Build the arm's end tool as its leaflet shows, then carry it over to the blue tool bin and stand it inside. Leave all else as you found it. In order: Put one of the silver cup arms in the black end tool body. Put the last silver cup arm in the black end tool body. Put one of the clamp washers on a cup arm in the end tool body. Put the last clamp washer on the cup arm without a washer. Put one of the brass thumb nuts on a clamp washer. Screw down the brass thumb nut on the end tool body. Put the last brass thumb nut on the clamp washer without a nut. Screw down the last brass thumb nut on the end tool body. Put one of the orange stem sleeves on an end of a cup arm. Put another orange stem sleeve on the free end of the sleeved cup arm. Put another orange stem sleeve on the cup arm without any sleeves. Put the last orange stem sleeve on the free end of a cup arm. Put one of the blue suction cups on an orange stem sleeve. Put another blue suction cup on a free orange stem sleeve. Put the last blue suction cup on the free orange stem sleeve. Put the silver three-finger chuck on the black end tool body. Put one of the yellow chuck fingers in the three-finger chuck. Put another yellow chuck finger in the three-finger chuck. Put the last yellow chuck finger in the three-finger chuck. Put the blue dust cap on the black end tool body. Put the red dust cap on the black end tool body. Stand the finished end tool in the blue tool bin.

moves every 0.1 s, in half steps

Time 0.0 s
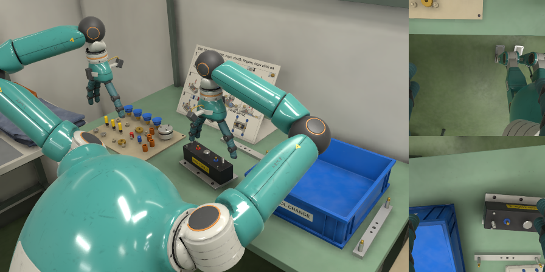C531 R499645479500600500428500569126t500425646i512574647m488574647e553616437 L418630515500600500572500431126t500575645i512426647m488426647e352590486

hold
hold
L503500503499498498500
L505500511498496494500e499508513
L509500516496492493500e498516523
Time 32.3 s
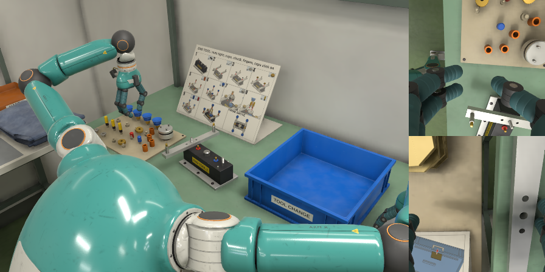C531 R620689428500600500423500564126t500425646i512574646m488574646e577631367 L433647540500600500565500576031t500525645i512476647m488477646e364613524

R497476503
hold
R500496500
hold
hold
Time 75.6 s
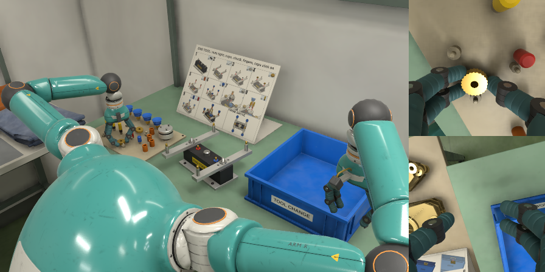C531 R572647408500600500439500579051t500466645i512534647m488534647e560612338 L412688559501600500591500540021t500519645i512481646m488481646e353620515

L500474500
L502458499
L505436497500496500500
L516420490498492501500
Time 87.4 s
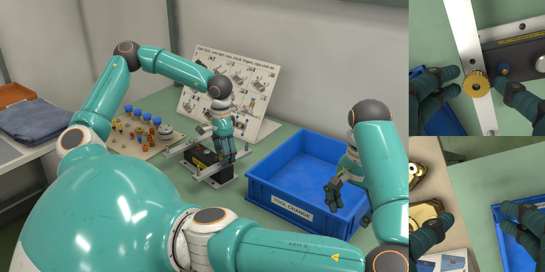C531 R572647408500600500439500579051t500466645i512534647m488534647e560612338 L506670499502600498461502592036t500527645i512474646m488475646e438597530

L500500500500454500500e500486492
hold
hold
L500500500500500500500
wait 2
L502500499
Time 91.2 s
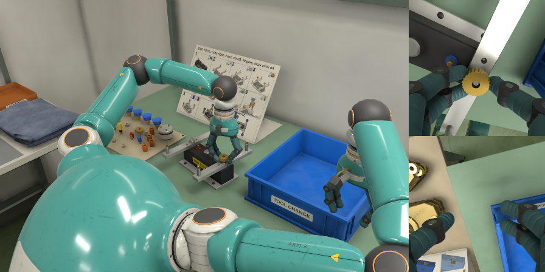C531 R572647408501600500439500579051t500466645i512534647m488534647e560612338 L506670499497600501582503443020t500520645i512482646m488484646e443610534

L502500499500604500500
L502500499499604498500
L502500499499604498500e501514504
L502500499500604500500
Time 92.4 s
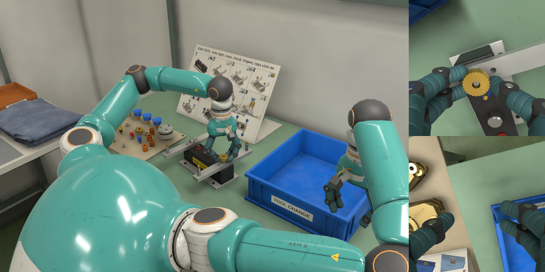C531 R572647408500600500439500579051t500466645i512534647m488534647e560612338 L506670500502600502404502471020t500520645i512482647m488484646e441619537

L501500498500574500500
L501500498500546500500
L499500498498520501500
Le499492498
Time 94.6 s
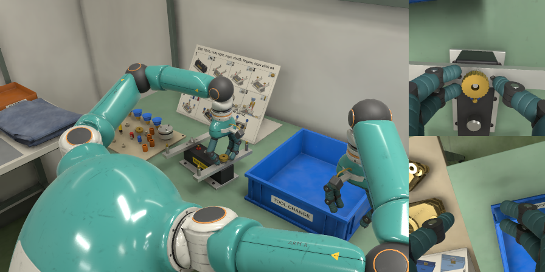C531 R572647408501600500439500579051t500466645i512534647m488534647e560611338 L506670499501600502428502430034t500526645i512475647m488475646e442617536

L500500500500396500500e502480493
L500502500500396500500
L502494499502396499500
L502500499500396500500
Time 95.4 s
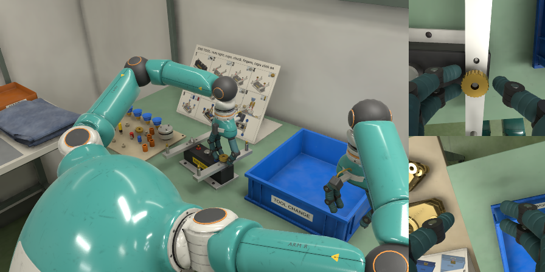C531 R572647408500600500439500579051t500466645i512534647m488534647e560612338 L507670499498600501570503428034t500526645i512475647m488475646e443611534

L501500502500396500500
L501500502500396500500
L500500500500398500500e493480496
L500500500500396500500
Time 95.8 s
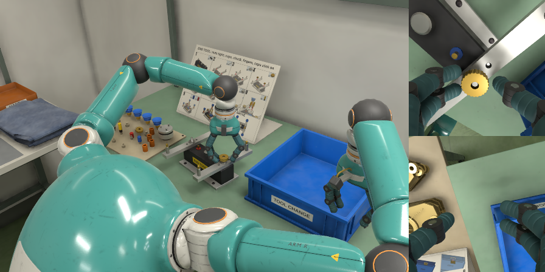C531 R572647408500600500439500579051t500466645i512534647m488534647e560612338 L507670499498600499600502498034t500526645i512475647m488475646e442608533

L499498502500396500500
L499500502500396500500
L499500502500396500500e492480494
L498500501500396500500
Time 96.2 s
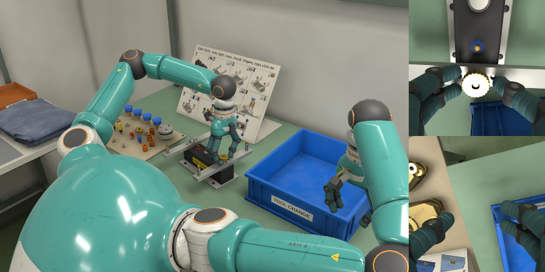C531 R572647408500600500439501579051t500466645i512534647m488534647e560612338 L507670500499600498572502569034t500526645i512475647m488475646e440604532

L498498501500396500500
L498500501500396500500
L500502500500396500500e495478491
L500500500500398500500
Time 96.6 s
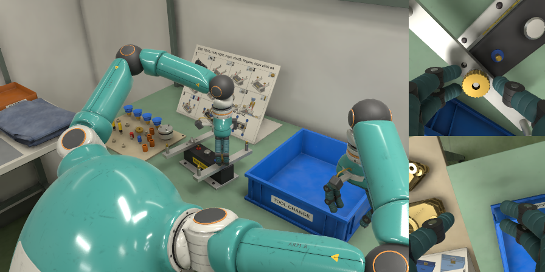C531 R572647408500600500439500579051t500466645i512534647m488534647e560612338 L507670500501600498512502599034t500526645i512475647m488475646e439600531

L499500498500398500500
L498502499500410500500
L498500499500428500500
L499500498500454500500
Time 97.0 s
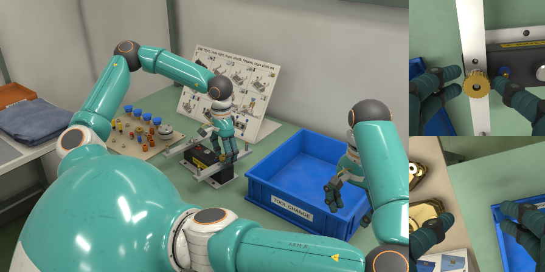C531 R572647408500600500439500579051t500466645i512534647m488534647e560612338 L506670499502600499444502583034t500526645i512475647m488475646e438596529

L500500500500480500500
hold
hold
hold
L502500501
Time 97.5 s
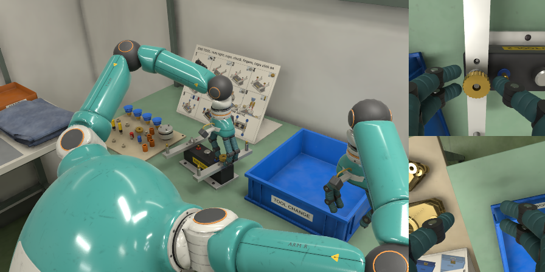C531 R572647408500600500439500579051t500466645i512534647m488534647e560612338 L506670499502600499441502581034t500526645i512475647m488475646e438596529

L503500503
L503500503
hold
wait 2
Lt500496500i500505500m500505500
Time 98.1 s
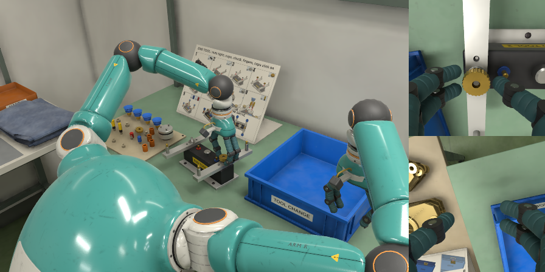C531 R572647408500600500439500579051t500466645i512534647m488534647e560612338 L507670500502600499441502581034t500526645i512475647m488475646e438596529

hold
Lt500496500i500505500
Lt500496500i500505500m500505500
Lt500496500i500506500
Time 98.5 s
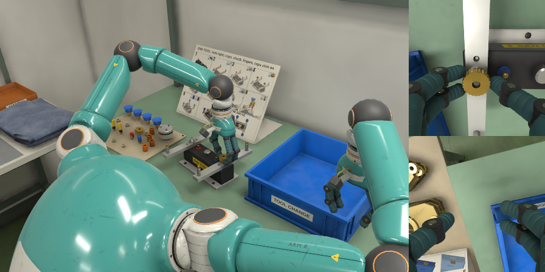C531 R572647408500600500439500579051t500466645i512534647m488534647e560612338 L507670500502600499441502581025t500522645i512480647m488481646e438596529

Lt500501500i500500499m500505500
L500500500500514500500i500500499m500505500e499496498
L500500500500536500500t500496499i500505498m500502499
L500500500500562500500t500490497i500510497m500506497
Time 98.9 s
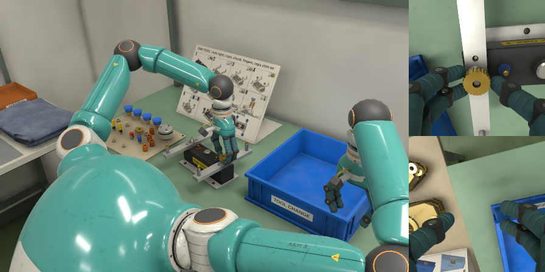C531 R572647408500600500439500579051t500466645i512534647m488534647e560612338 L507670500502600499452502587023t500522645i512480647m488484647e439596529

L500500500500586500500t500487496i500512497m500507497
L500500500500600500500t500488496i500512497m500508497
L500500500500604500500t500488496i500513496m500509497
L500498500500604500500t500487496e507514504
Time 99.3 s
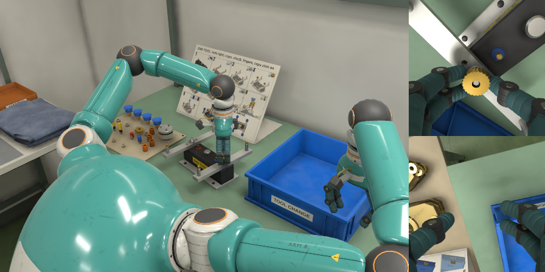C531 R572647408500600500439500579051t500466645i512534647m488534647e560612338 L507670499501600497520502598020t500520645i512481647m488484646e439601531

L501498502500604500500t500485494i500515495m500511496
L501500502500604500500
L501500502500604500500
L501500504502604499500
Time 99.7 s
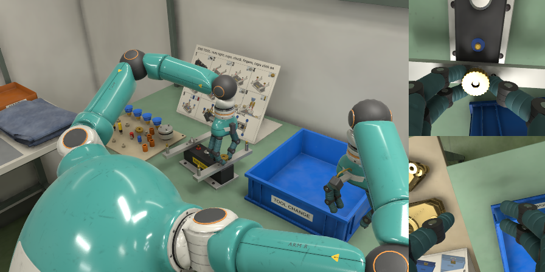C531 R572647408500600500439500579051t500466645i512534647m488534647e560612338 L507670499498600497577503563020t500519645i512481647m488484646e441605533

L501500504502604499500e505512503
L501500504500604500500
L501500504500604500500
L501500504499604498500
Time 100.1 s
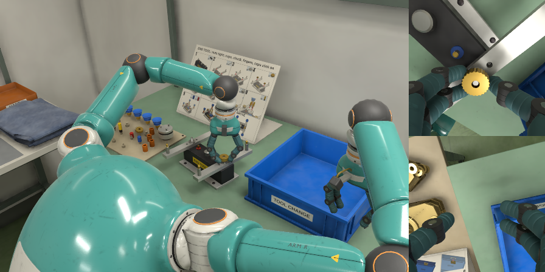C531 R572647408501600500439500579051t500466645i512534647m488534647e560612338 L507670499497600500598503481020t500519645i512481647m488484646e442609533

L501500502499604498500e499510504
L501500502500604500500
L502500501500604500500
L502500501499604498500
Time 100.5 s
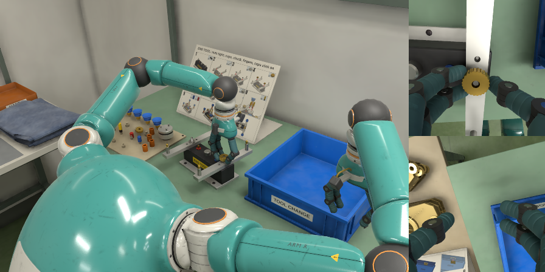C531 R572647408501600500439500579051t500466645i512534647m488534647e560612338 L507671499497600501556503417020t500519645i512481647m488484646e443612534

L502500501499604498500e501514504
L502500501499604498500
L502502499500606500500
L502502499500604500500e501508502
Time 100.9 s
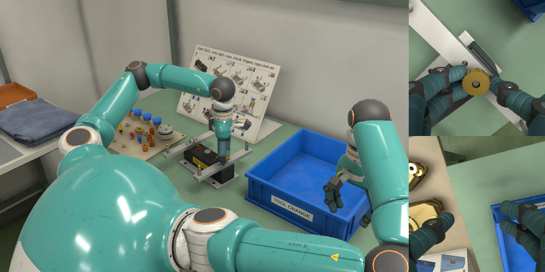C531 R572647408501600500439500579051t500466645i512534647m488534647e560612338 L506671500499600503481502402020t500520645i512481647m488485646e442615536

L502502499500604500500
L501500498499604498500
L503502497498606499500
L503502497498604501500
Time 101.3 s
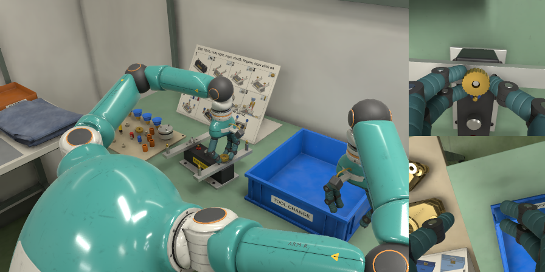C531 R572647408500600500439500579051t500466645i512534647m488534647e560612338 L506671500502600502417503444020t500520645i512481647m488485646e441618537

L503500495500604500500e501508502
L503500495500594500500
L501500496500576500500
L501500496500550500500
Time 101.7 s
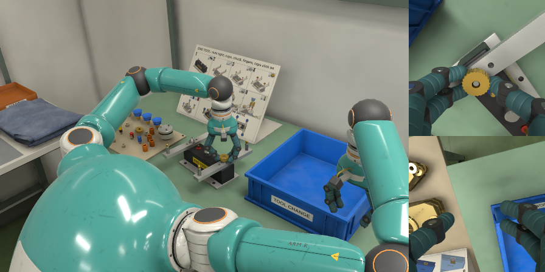C531 R572647408500600500439500579051t500466645i512534647m488534647e560612338 L507671500503600501400502508020t500520645i512481647m488485646e441620537

hold
L500500494498506501500i500516494m500510496
hold
hold
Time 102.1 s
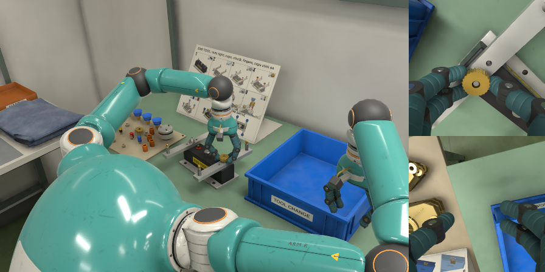C531 R572647408500600500439500579051t500466645i512534647m488534647e560612338 L507671500502600500402502519020t500520645i512481647m488485646e441621538

L500500500500500500500
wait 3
Lt500491497i500510497m500506498
Lt500498500i500502500m500501500
Lt500501500i500499500m500499500
Lt500502500i500498500m500497500
